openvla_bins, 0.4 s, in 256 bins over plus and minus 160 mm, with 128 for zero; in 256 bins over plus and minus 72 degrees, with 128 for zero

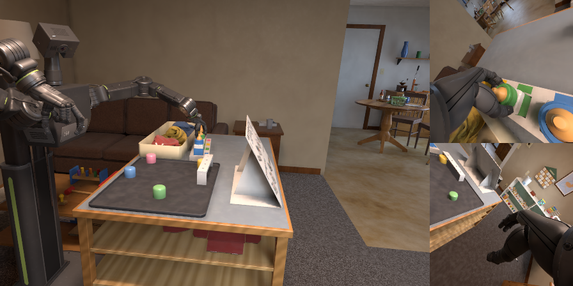R -382 -33 748, -4 96 27, 98 -1 19, 56, tips 13 5 105, 20 74 105, 5 74 105, -9 34 55, -18 33 50. L -81 -38 1640, -4 96 27, -60 19 -78, 41, tips 12 -13 104, 20 -67 105, 6 -66 105, -8 -34 50, -18 -33 45. Base. Camera 521, 4 -96 -27

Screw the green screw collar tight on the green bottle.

128 128 128 128 128 128 178 128 128 128 128 128 128 128 128 128 128 128 128 128 128 128 128 129 127 125 199 148 82 128 128 128 128 128 128 128 128 128 128 128 127 128 127 127 128 128 128
